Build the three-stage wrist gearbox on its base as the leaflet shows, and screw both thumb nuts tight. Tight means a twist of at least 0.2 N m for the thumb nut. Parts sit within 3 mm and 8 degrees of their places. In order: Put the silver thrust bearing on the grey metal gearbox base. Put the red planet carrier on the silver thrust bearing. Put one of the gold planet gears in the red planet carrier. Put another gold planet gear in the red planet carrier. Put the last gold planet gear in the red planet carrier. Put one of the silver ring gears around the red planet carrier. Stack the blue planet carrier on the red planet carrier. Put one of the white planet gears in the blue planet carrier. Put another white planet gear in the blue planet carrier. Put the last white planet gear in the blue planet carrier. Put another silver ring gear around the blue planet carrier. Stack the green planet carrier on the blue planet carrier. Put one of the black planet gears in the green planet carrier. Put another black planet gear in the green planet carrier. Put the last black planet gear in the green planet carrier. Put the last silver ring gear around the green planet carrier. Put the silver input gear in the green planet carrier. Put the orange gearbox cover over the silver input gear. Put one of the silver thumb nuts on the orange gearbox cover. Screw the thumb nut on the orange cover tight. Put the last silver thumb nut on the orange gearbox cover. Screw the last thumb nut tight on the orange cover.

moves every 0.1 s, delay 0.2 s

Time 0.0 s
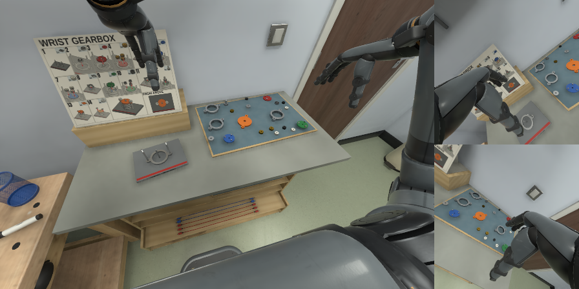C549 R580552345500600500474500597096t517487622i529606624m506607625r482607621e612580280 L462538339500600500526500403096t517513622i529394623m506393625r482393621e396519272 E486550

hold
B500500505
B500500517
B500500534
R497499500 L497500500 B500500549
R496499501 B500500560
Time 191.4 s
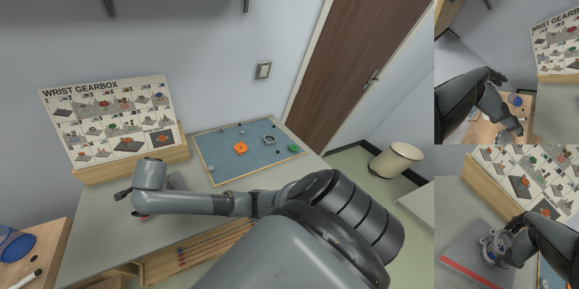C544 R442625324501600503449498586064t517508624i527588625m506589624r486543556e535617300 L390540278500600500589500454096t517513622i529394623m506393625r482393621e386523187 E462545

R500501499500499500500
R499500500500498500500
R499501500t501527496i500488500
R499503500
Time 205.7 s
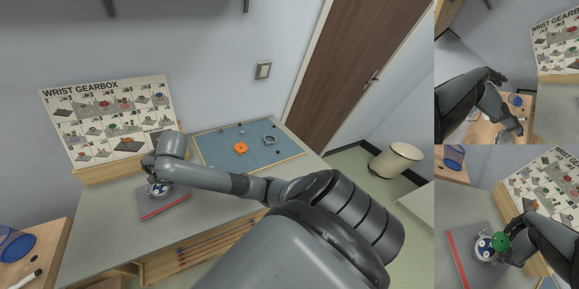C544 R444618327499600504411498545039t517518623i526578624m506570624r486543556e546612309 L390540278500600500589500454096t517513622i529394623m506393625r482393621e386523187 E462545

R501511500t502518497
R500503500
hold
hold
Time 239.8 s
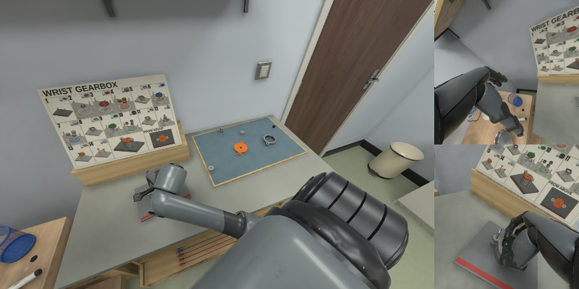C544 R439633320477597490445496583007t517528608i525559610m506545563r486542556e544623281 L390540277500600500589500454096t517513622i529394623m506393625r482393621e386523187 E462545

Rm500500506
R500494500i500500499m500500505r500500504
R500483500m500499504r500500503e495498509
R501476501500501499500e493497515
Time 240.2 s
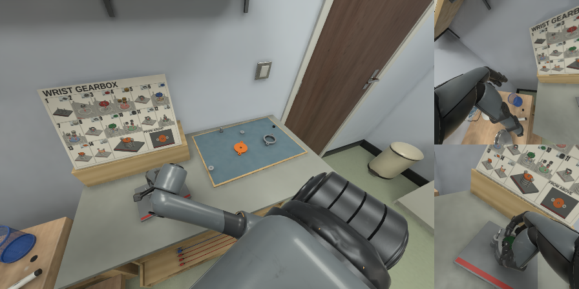C544 R439633320477597490445496583011t517528608i526565610m506545571r487540564e544623281 L390540277500600500589500454096t517513622i529394623m506393625r482393621e386523187 E462545

R503475503500502499500e492497513
R509479512501502499500m500500501e496498509
R518486523501502499500e503498508
R526492532501503499500e511498509
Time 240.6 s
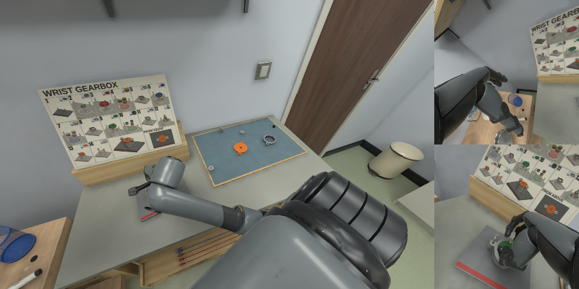C544 R440624321477597490446496584010t517528608i526565609m506544574r487540567e541622286 L390540277500600500589500454096t517513622i529394623m506393625r482393621e386523187 E462545

R530498538501503499500
R532501540501503498500
R532503541501503498500
R531503540501503498500
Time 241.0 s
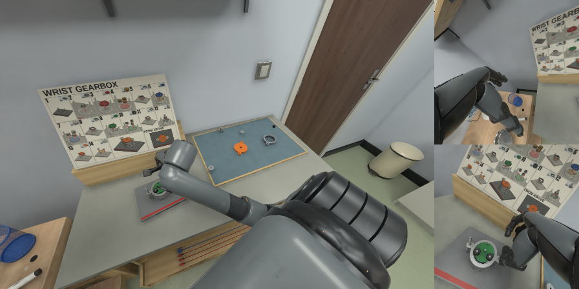C544 R450620334478597493450495586010t517528608i526565609m506544575r487540567e545621289 L390540277500600500589500454096t517513622i529394623m506393625r482393621e386523187 E462545

R531503540501504498500
R532504540502504499500
R532504540502504499500
R532504540501504498500
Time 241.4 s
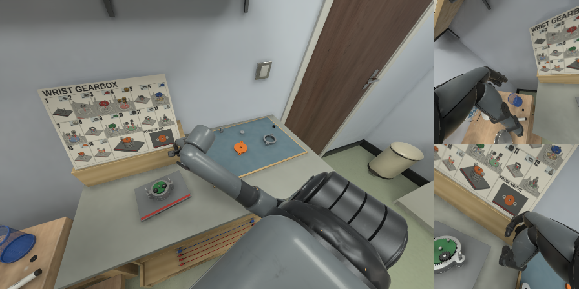C544 R463621353481598495454496589010t517528608i526565609m506544575r487540567e552619292 L390539277500600500589500454096t517513622i529394623m506393625r482393621e386523187 E462545

R532503540501504498500
R533503539502504498500
R534503538502504498500e514491510
R535504537502504498500
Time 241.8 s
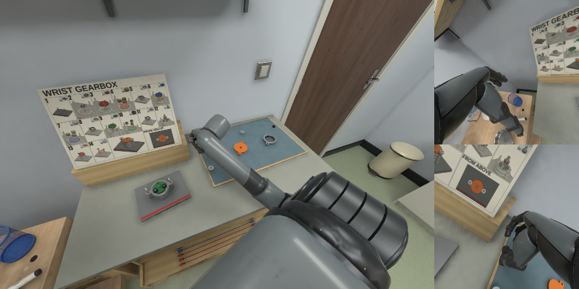C544 R477622371482598497459495591010t517528608i526565609m506544575r487540567e557617296 L390539277500600500589500454096t517513622i529394623m506393625r482393621e386523187 E462545

R536504536502504498500
R537504535501504498500
R538503534501504498500
R539504533501504498500
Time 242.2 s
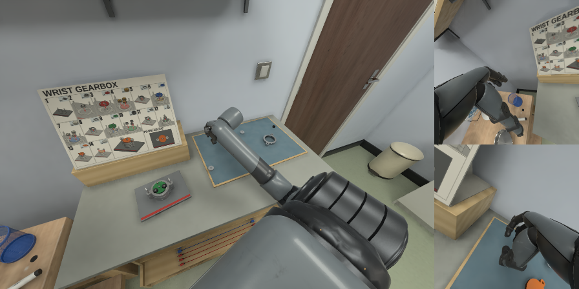C544 R493624388485599500464494593010t517528608i526565609m506544575r487540567e562613300 L390540277500600500589500454096t517513622i529394623m506393625r482393621e385523187 E462545

R540504532501504498500
R541504530502504498500
R542504528502504498500
R543504527501504498500
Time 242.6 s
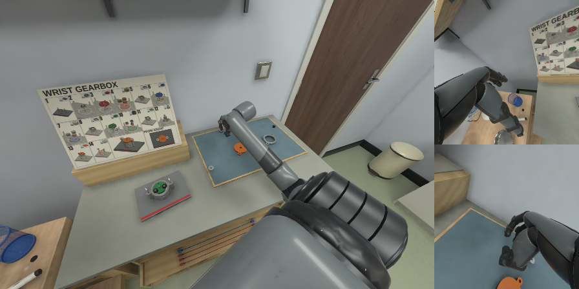C544 R510626403488599502469494595010t517528608i526565609m506544575r487540567e566609305 L390540277500600500589500454096t517513622i529394623m506393625r482393621e386523187 E462545

R544504526501504498500
R545505523501504498500
R546504521502504498500
R548504520502504498500
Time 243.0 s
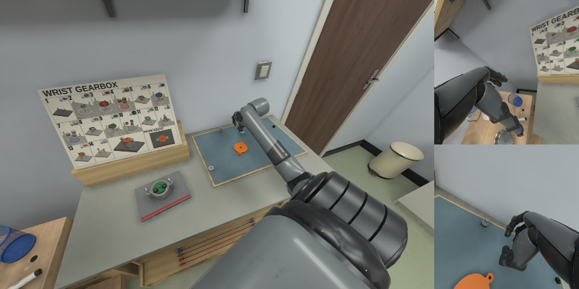C544 R526627414490599504474494596010t517528608i526565609m506544575r487540567e569605308 L390540277500600500589500454096t517513622i529394623m506393625r482393621e386523187 E462545

R548504518501503498500
R548504517501503498500
R548504517501504498500
R548505516501504498500
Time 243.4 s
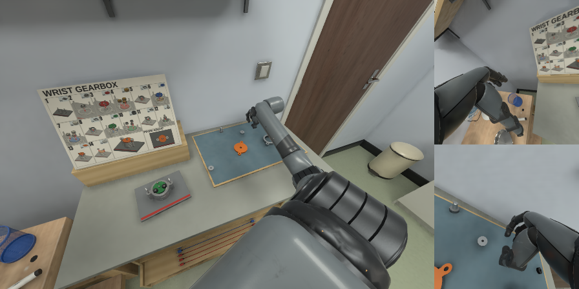C544 R550630425494600506480493598010t517528608i526565609m506544575r487540567e573600311 L390540277500600500589500454096t517513622i529394623m506393625r482393621e386523187 E462545

R548504516501504498500
R546505516501503498500
R543507515501503498500
R535509512501503498500
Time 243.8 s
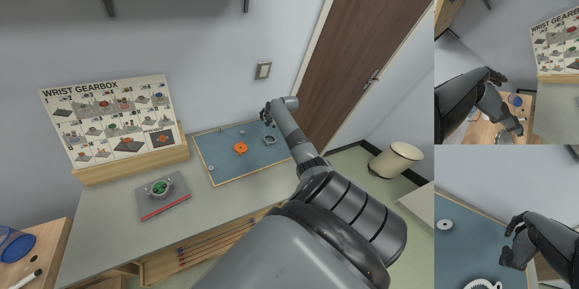C544 R571632432496600507485492599010t517528608i526565609m506544575r487540567e575594316 L390540277500600500589500454096t517513622i529394623m506393625r482393621e386523187 E462545

R524510508500503498500
R513508505500502498500
R505503502
hold
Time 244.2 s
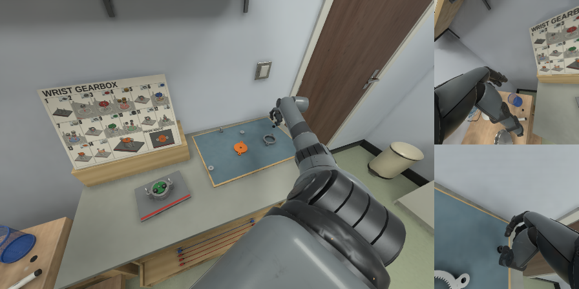C545 R587636438499600508489492599010t517528608i526565609m506544575r487540567e573587323 L390540277500600500589500454096t517513622i529394623m506393625r482393621e385523186 E462545

hold
hold
R500510501t500499500i500501500
R500519501
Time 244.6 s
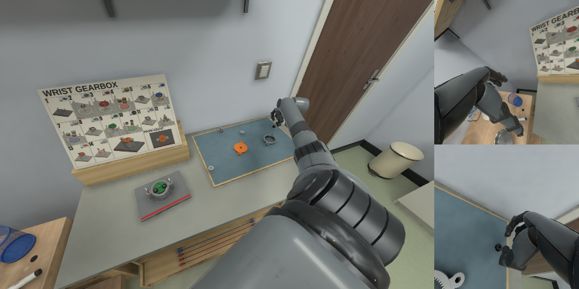C544 R588636438500600508490492599010t517528608i526565609m506544575r487540567e573586324 L390540277500600500589500454096t517513622i529394623m506393625r482393621e386523187 E462545

R500520501
R500515501501501499500t500499500
R501509500
R501503499500500500500
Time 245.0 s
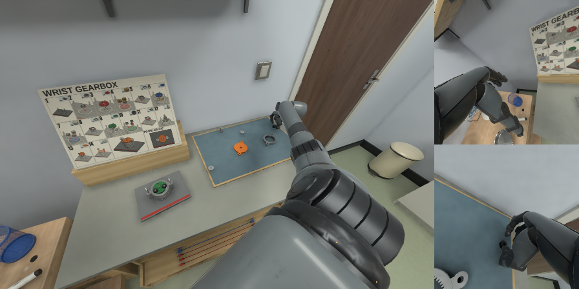C545 R588642438500600508490492599011t517527608i526566609m506544575r487540567e570586325 L390540277500600500589500454096t517513622i529394623m506393625r482393621e386523187 E462545

hold
hold
Rt500503500i500498500
Rt500505500i499495500
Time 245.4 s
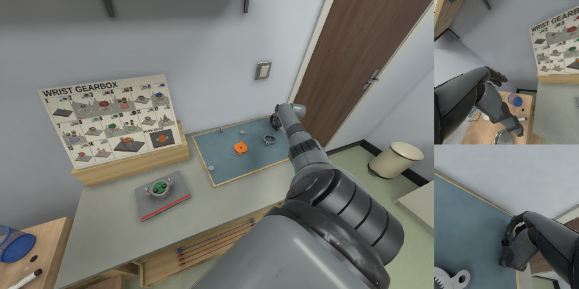C544 R589645439500600509491491599011t517527608i526566609m506544575r487540567e569586326 L390540277500600500589500454096t517513622i529394623m506393625r482393621e385523187 E462545

hold
Ri499495500
Ri499495500
Rt500501500i499495500
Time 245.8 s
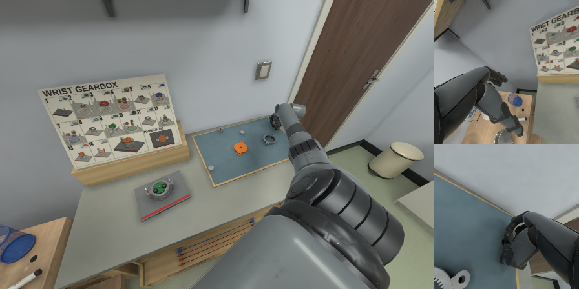C544 R589645439500600509491491599006t517531608i525562609m506544575r487540567e569586325 L390540277500600500589500454096t517513622i529394623m506393625r482393621e386523187 E462545

Rt500499499i500499499
Rt501503497i500497497m500500498r500500498
Rt502507496i500494495m500500497r500500497
Rt501508496i499493496
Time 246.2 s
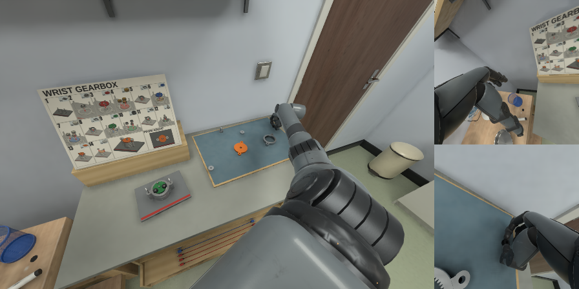C544 R589645439500600509491491599004t517530608i525558609m506544575r487540567e569586326 L390540277500600500589500454096t517513622i529394623m506393625r482393621e386523187 E462545

Rt501509497i499492497m500500497r500500497
Rm500500497r500500497
Ri499491496m500500497
Rt502510496m500500497r500500497
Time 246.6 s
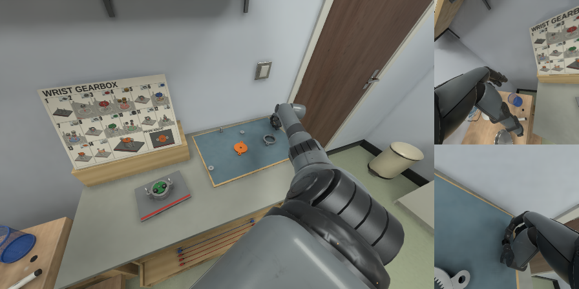C544 R589645439500600509491491599002t517532607i525558608m506544571r487540563e569586325 L390540277500600500589500454096t517513622i529394623m506393625r482393621e386523187 E462545

Ri499490495m500500497
R499499500
R499492499500499500500m500500497r500501497
R497484498500496500500
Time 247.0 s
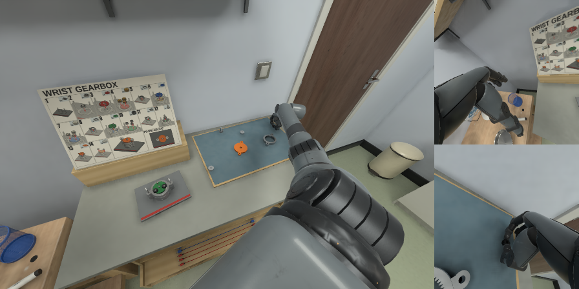C544 R589645439500600509491491599002t516532607i525557609m506544568r487540560e569586326 L390540277500600500589500454096t517513622i529394623m506393625r482393621e386523187 E462545

R489480492500493500500
R479480484500490500500m500501498r500501499
R469485476500488500500
R461489472500487501500
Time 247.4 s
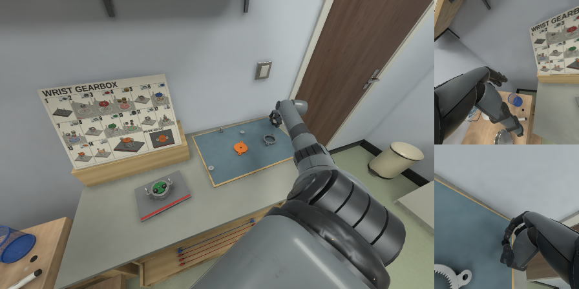C545 R585638436500600509483491598002t516532607i525557609m506544565r487541557e573588322 L390540277500600500589500454096t517513622i529394623m506393625r482393621e386523186 E462545

R457492470499486501500
R457494469499486500500
R457495469499486500500
R457495469499485501500
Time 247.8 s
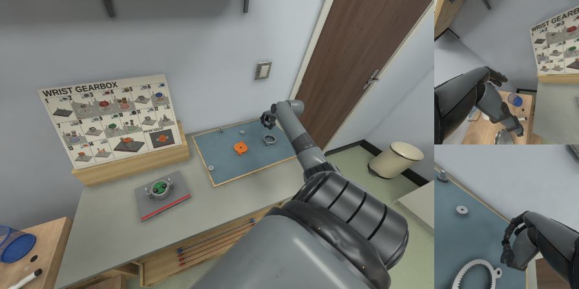C544 R570634426499600509466491594003t516532607i525557609m506545564r487542557e580596311 L390540277500600500589500454096t517513622i529394623m506393625r482393621e385523187 E462545

R457495470499485501500
R457496470499485501500
R457495470499484501500
R456495469499484501500
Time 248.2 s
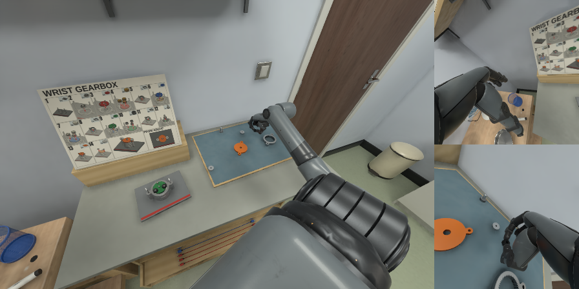C544 R549631410497600508445492583003t516532607i525557609m506545564r487542557e582601302 L390540277500600500589500454096t517513622i529394623m506393625r482393621e385523187 E462545

R457495469499484500500
R456495470499484500500
R457495470500484501500
R457495470500484501500
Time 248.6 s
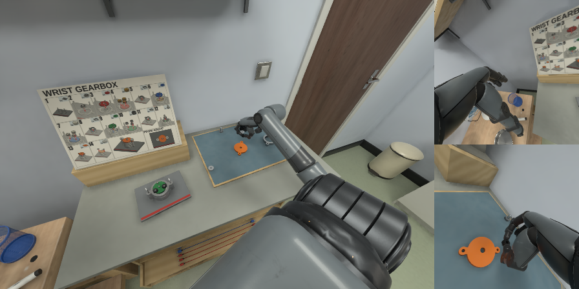C544 R530629397496600507427492567003t516532607i525557609m506545564r487542557e583603298 L390540277500600500589500454096t517513622i529394623m506393625r482393621e386523187 E462545

R457495470499483501500
R457495470499483500500
R457495470499484500500
R457494470499484501500
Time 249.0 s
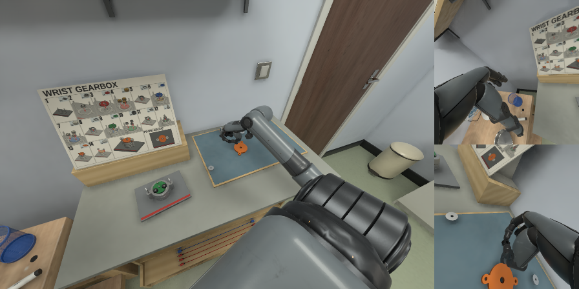C544 R511627383494600505412492547003t516532607i525557609m506545564r487542557e582603297 L390540277500600500589500454096t517513622i529394623m506393625r482393621e386523187 E462545

R458494470500484501500
R458495470500484500500
R458495470500485500500
R457494471500485501500
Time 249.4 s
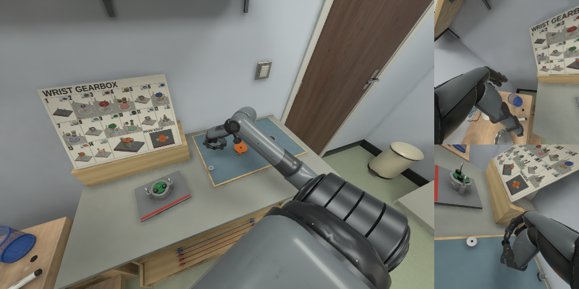C544 R493625369493600503403492525003t516532607i525557609m506545564r487542557e579604301 L390540277500600500589500454096t517513622i529394623m506393625r482393621e386523187 E462545

R457494470499485501500
R458494470499485500500
R458495470500485500500e473503515
R457495470500486501500
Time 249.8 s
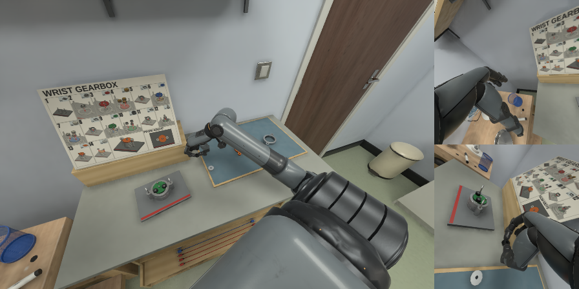C544 R474622356493600501400493502003t516532607i525557609m506545564r487542557e572604307 L390540277500600500589500454096t517513622i529394623m506393625r482393621e386523187 E462545

R457494470500486501500
R458495470500486500500
R459498471499487500500
R461501473499488501500
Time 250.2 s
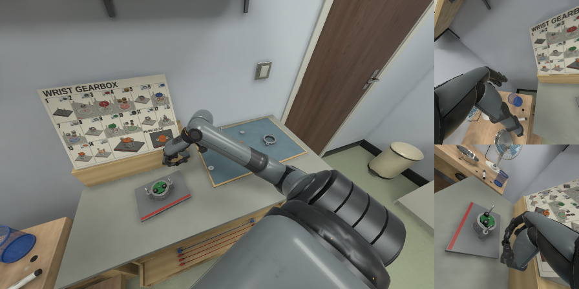C544 R455620342493600500402493480003t516532607i525557609m506545564r487542557e560605314 L390540277500600500589500454096t517513622i529394623m506393625r482393621e386523187 E462545

R469507478500488501500t503510496i499490494r500501500
R478512484500489501500
R489516492500493501500
R497518497500496500500
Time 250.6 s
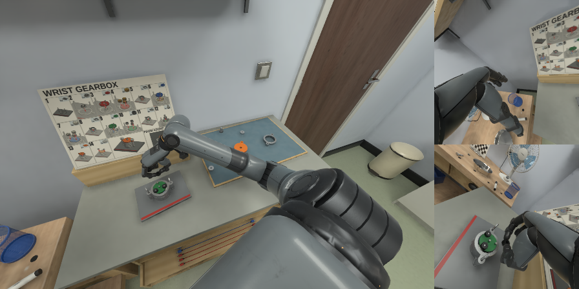C544 R440622331493600498408493462003t516532607i525557609m506545564r486542557e546604318 L390540277500600500589500454096t517513622i529394623m506393625r482393621e386523187 E462545

R501512500
hold
hold
hold
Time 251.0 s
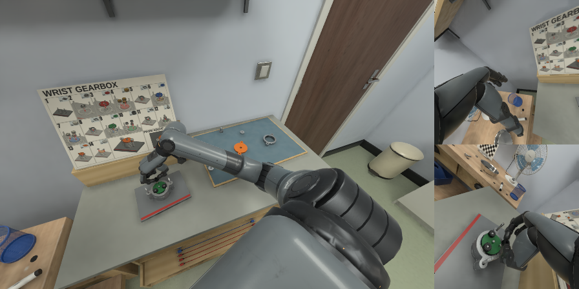C544 R439628330493600498410493457003t517532607i525557609m506545564r486543557e544605318 L390540277500600500589500454096t517513622i529394623m506393625r482393621e385523187 E462545

R500501500
R500503500
R500505500
R500506499
R500505499
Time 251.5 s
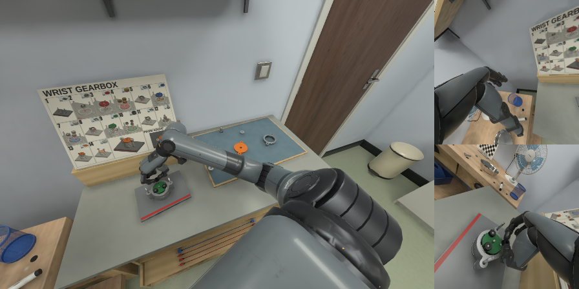C544 R439629330493600498410493457003t517532607i525557609m506545564r486543557e544605318 L390540277500600500589500454096t517513622i529394623m506393625r482393621e386523187 E462545

R500504500
R500503500
R500502500
R500502500
